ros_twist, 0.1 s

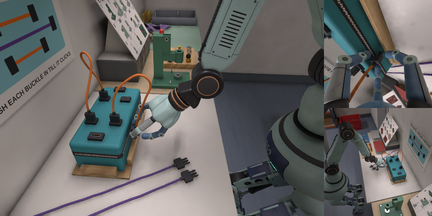R 478 44 91, 71 2 -70, -39 84 -38, 40, tips 0 -28 147, 24 14 146, -24 14 146. Base. Camera 374 465 499, 6 -79 -61, -100 -7 0

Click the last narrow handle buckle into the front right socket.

twist: {linear: {x: 0.000, y: 0.000, z: 0.000}, angular: {x: 0.00, y: 0.00, z: 0.00}}
gripper: {position: 0.025}
thumb: {thumb_x: 0.000, thumb_y: 0.056, thumb_z: 0.010}
index: {index_x: -0.022, index_y: -0.012, index_z: -0.001}
middle: {middle_x: 0.077, middle_y: -0.046, middle_z: -0.030}
cmd_vel: {linear: {x: 0.000, y: 0.000}, angular: {z: 0.00}}
